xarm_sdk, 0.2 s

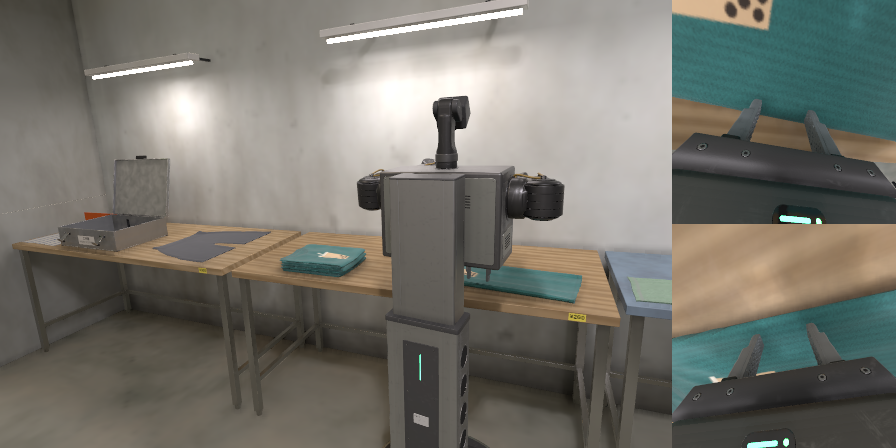R 628 -15 42, 0 0 -100, -2 -100 0, 61. L 402 -9 42, 0 0 -100, -2 -100 0, 61. Base. Camera -1199 -413 646, 82 53 -23, 54 -84 -6
right.set_servo_cartesian([627.6, -15.3, 41.7, 179.9, 0.1, -1.4])
right.set_gripper_position(473)
left.set_servo_cartesian([401.6, -9.2, 42.3, 179.9, 0.0, -1.3])
left.set_gripper_position(471)
base.move(0.0, 0.0, 0.0)

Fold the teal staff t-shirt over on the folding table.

right.set_servo_cartesian([624.8, -15.9, 30.4, 179.9, 0.1, -1.4])
left.set_servo_cartesian([403.9, -10.2, 31.1, 179.9, 0.0, -1.3])
